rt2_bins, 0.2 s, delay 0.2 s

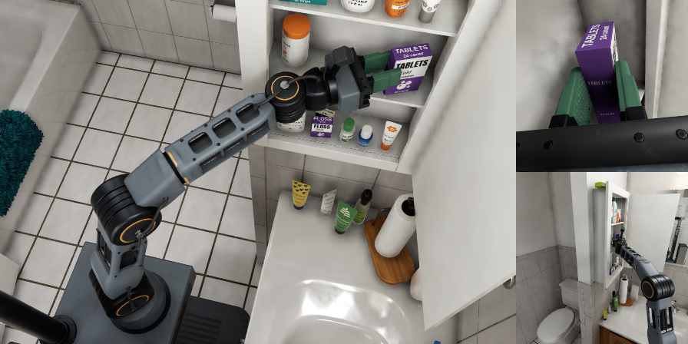R 453 -462 1553, 46 -88 9, -88 -47 0, 27. Camera -150 -389 2271, 44 13 -89, 23 -97 -2

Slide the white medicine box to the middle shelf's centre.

0 128 128 128 128 128 128 192
